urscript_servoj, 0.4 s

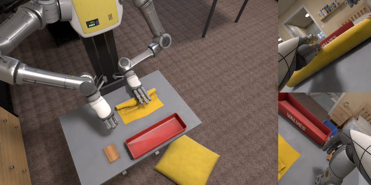R joints 89 61 -102 112 -130 49 -98, 593 -184 104, 0 0 -100, 99 14 0, 68, tips 12 9 134, 25 93 135, 7 93 135, -11 94 132. L joints 21 24 -76 106 -47 -81 91, 515 16 -6, 58 0 -82, -82 0 -58, 38, tips 31 -106 99, 29 -155 104, 5 -165 110, -19 -157 105. Torso joints 708. Base. Camera 990 -197 891, -49 23 -84, 48 88 -4
servoj([1.5559, 1.0714, -1.7808, 1.9480, -2.2767, 0.8599, -1.7072]) # right
rq_move(88) # right
set_thumb([0.012, 0.009, 0.134]) # right
set_index([0.025, 0.093, 0.135]) # right
set_middle([0.007, 0.093, 0.135]) # right
set_ring([-0.011, 0.094, 0.132]) # right
servoj([0.3729, 0.4147, -1.3347, 1.8558, -0.8214, -1.4133, 1.5812]) # left
rq_move(162) # left
set_thumb([0.031, -0.106, 0.099]) # left
set_index([0.029, -0.155, 0.104]) # left
set_middle([0.005, -0.165, 0.110]) # left
set_ring([-0.019, -0.157, 0.105]) # left
set_torso([0.708])
set_base([0.000, 0.000, 0.0000])

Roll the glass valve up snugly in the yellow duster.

rq_move(87) # right
servoj([0.4686, 0.4061, -1.2786, 1.7413, -0.7234, -1.3223, 1.6067]) # left
rq_move(157) # left
set_thumb([0.030, -0.104, 0.101]) # left
set_middle([0.005, -0.166, 0.110]) # left
set_ring([-0.019, -0.156, 0.105]) # left
set_base([0.000, 0.000, 0.0004])
